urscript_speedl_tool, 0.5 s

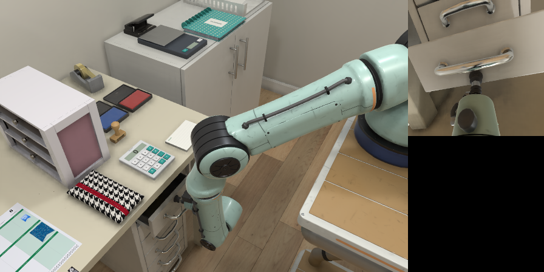R -95 882 660, -79 34 51, -54 0 -84, 40. Camera 1458, 0 68 74, 100 0 0

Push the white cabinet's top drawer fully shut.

speedl(in_tool([-0.035, 0.001, 0.101, 0.00, 0.00, 0.00]), a=5)
rq_move(0)
